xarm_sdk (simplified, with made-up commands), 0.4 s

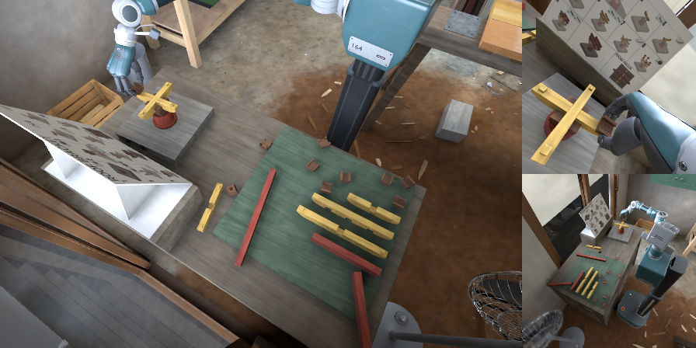R 550 -578 1016, 0 0 -100, 98 19 0, 29, tips 16 23 125, 24 68 125, 6 67 126, -10 43 56, -22 41 51. Base. Camera 862 174 1707, -38 -28 -88, -59 81 0
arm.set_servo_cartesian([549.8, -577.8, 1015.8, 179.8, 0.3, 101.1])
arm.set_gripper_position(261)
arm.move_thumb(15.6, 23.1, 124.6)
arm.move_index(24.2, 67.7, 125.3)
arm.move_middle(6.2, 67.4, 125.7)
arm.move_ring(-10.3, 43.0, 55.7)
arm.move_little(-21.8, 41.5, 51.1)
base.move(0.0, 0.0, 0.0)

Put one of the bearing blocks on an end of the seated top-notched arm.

arm.set_servo_cartesian([550.1, -577.2, 1015.4, 179.8, 0.3, 101.1])
arm.set_gripper_position(282)
arm.move_thumb(15.5, 21.4, 124.6)
arm.move_index(24.0, 69.5, 125.3)
arm.move_middle(6.3, 69.0, 125.8)
arm.move_ring(-10.6, 42.6, 55.8)
arm.move_little(-21.1, 40.6, 52.0)
